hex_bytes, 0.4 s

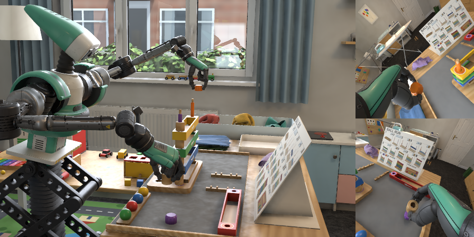R -26 396 1183, 3 91 40, 100 -1 -5, 24, tips 15 26 124, 24 65 126, 6 65 125, -10 42 56, -22 42 51. L 97 213 1880, 0 100 0, -95 0 32, 20, tips 15 -22 124, 15 -69 125, 6 -44 67, -10 -42 59, -21 -40 54. Base. Camera 549, 0 19 98, 100 -1 0

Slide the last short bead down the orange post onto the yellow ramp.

B7A7FA5EB8507FF761E8D800800800800800800800800800800800800800800800800800800800800800F3780C7FE80B800800800800800800800800800800800800800800800
